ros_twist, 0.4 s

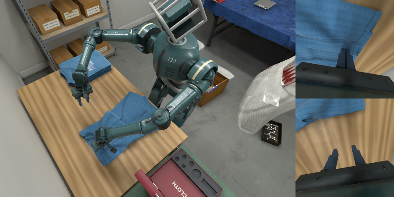R 552 -242 927, 17 1 -98, 98 -1 17, 40. L 616 33 835, 5 -26 -96, 100 1 5, 2. Base. Camera 700 539 1871, -40 -46 -80, -76 65 0

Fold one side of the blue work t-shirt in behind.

right_twist: {linear: {x: 0.000, y: 0.000, z: 0.000}, angular: {x: 0.00, y: 0.00, z: 0.00}}
right_gripper: {position: 0.040}
left_twist: {linear: {x: -0.015, y: -0.061, z: -0.010}, angular: {x: -0.10, y: -0.04, z: -0.02}}
left_gripper: {position: 0.000}
cmd_vel: {linear: {x: 0.000, y: 0.000}, angular: {z: 0.000}}
